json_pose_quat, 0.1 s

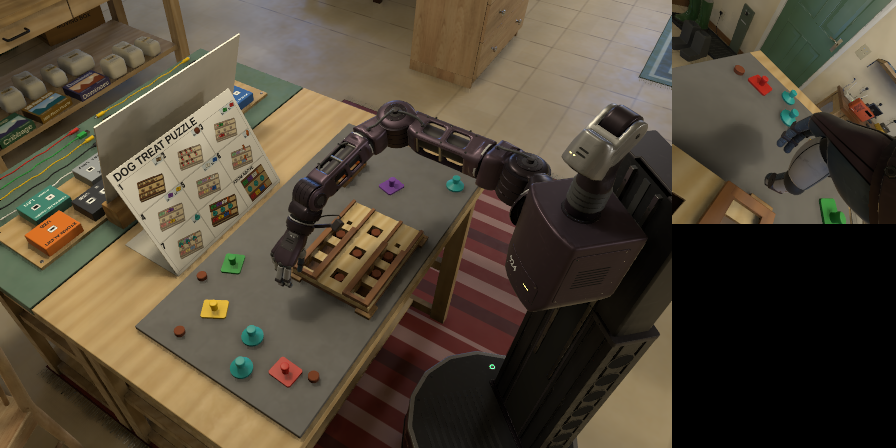R 548 -192 81, 0 -1 -100, 71 70 0, 36, tips 12 15 105, 20 63 105, 5 63 105, -9 34 56, -18 32 50. Base. Camera 615 617 1120, -14 -67 -73, -98 21 0
{"arm": {"position": [0.548, -0.192, 0.081], "rotation": [0.001, 0.386, 0.923, -0.003], "gripper": 0.036, "thumb": [0.012, 0.015, 0.105], "index": [0.020, 0.063, 0.105], "middle": [0.005, 0.063, 0.105], "ring": [-0.009, 0.034, 0.056], "little": [-0.018, 0.032, 0.050]}, "base": [0.000, 0.000, 0.000]}

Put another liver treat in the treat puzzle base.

{"arm": {"thumb": [0.013, 0.015, 0.105], "index": [0.020, 0.064, 0.105], "middle": [0.005, 0.064, 0.105], "ring": [-0.009, 0.034, 0.055]}, "base": [0.044, 0.044, 0.000]}
